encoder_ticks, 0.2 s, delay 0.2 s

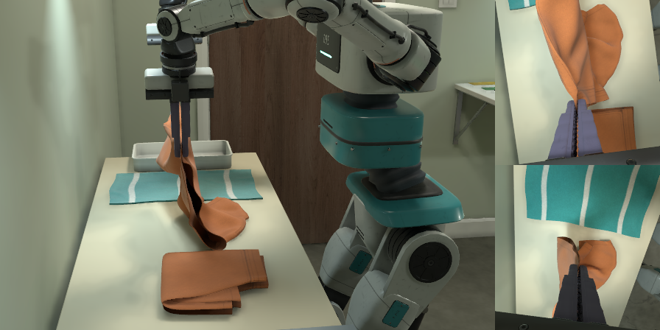R joints 128 31 -121 91 -51 75 138, 480 -126 1044, -1 17 -99, -100 0 1, 2. L joints 124 35 -125 96 -56 68 -43, 481 150 985, 0 -18 -98, -100 0 0, 4. Torso joints 343. Base. Camera 512 1385 1344, -13 -94 -30, -99 13 0
3507,2397,675,3083,1470,2900,3614,2,3460,2444,631,3136,1412,2823,1557,4,343,0,0,2048

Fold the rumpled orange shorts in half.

3451,2357,671,3008,1457,2883,3582,1,3401,2419,631,3057,1400,2811,1510,6,343,0,0,2048
